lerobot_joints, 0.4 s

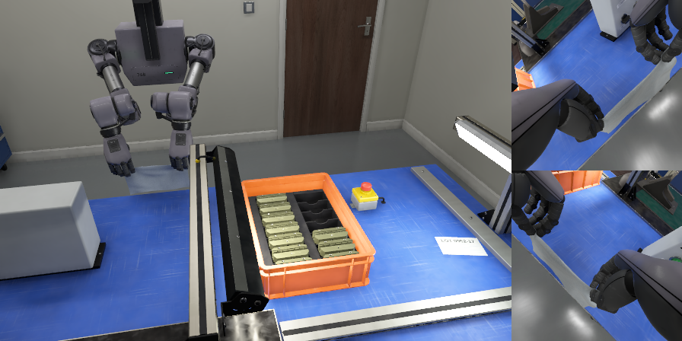R joints 54 -19 66 -6 -105 0, 630 -76 978, -36 3 -93, 91 24 -35, 0, tips 16 43 121, 21 56 124, 5 58 124, -12 56 122, -30 56 109. L joints 53 -19 68 -10 -105 0, 629 93 977, -35 1 -94, -92 18 34, 0, tips 16 -42 122, 21 -56 124, 5 -55 124, -11 -52 122, -29 -53 109. Torso joints 411. Base. Camera 1789 198 1645, -84 12 -53, 15 99 -2
{"right_j1.pos": 54.0, "right_j2.pos": -19.1, "right_j3.pos": 66.4, "right_j4.pos": -5.6, "right_j5.pos": -104.8, "right_j6.pos": 0.4, "right_grip.pos": 0, "right_thumb_x.pos": 15.8, "right_thumb_y.pos": 43.1, "right_thumb_z.pos": 121.2, "right_index_x.pos": 21.3, "right_index_y.pos": 56.5, "right_index_z.pos": 123.9, "right_middle_x.pos": 5.0, "right_middle_y.pos": 58.4, "right_middle_z.pos": 123.6, "right_ring_x.pos": -11.5, "right_ring_y.pos": 55.7, "right_ring_z.pos": 121.7, "right_little_x.pos": -30.0, "right_little_y.pos": 56.3, "right_little_z.pos": 109.4, "left_j1.pos": 52.8, "left_j2.pos": -19.0, "left_j3.pos": 68.1, "left_j4.pos": -9.7, "left_j5.pos": -104.8, "left_j6.pos": 0.2, "left_grip.pos": 0, "left_thumb_x.pos": 15.5, "left_thumb_y.pos": -42.3, "left_thumb_z.pos": 122.0, "left_index_x.pos": 21.2, "left_index_y.pos": -55.6, "left_index_z.pos": 124.4, "left_middle_x.pos": 5.0, "left_middle_y.pos": -55.2, "left_middle_z.pos": 124.4, "left_ring_x.pos": -11.2, "left_ring_y.pos": -52.2, "left_ring_z.pos": 121.6, "left_little_x.pos": -29.4, "left_little_y.pos": -53.4, "left_little_z.pos": 109.1, "t1.pos": 410.7, "forward.pos": 0.0, "left.pos": 0.0, "turn_left.pos": 0.0}

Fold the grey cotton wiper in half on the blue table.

{"right_j1.pos": 54.5, "right_j2.pos": -18.3, "right_j3.pos": 60.0, "right_j4.pos": -5.5, "right_j5.pos": -99.0, "right_j6.pos": 0.7, "right_grip.pos": 0, "right_thumb_x.pos": 16.6, "right_thumb_y.pos": 45.9, "right_thumb_z.pos": 120.1, "right_index_x.pos": 21.4, "right_index_y.pos": 54.0, "right_index_z.pos": 122.9, "right_middle_x.pos": 5.0, "right_middle_y.pos": 58.3, "right_middle_z.pos": 123.6, "right_ring_x.pos": -11.6, "right_ring_y.pos": 55.7, "right_ring_z.pos": 121.8, "right_little_x.pos": -30.6, "right_little_y.pos": 57.1, "right_little_z.pos": 109.5, "left_j1.pos": 53.3, "left_j2.pos": -18.1, "left_j3.pos": 62.0, "left_j4.pos": -9.1, "left_j5.pos": -99.7, "left_j6.pos": 1.2, "left_grip.pos": 1, "left_thumb_x.pos": 16.5, "left_thumb_y.pos": -47.8, "left_thumb_z.pos": 120.3, "left_index_x.pos": 21.3, "left_index_y.pos": -51.1, "left_index_z.pos": 122.9, "left_middle_x.pos": 5.0, "left_middle_y.pos": -53.5, "left_middle_z.pos": 123.6, "left_ring_x.pos": -11.3, "left_ring_y.pos": -52.4, "left_ring_z.pos": 121.6, "left_little_x.pos": -29.6, "left_little_y.pos": -53.3, "left_little_z.pos": 109.2, "t1.pos": 410.7, "forward.pos": 0.0, "left.pos": 0.0, "turn_left.pos": 0.0}
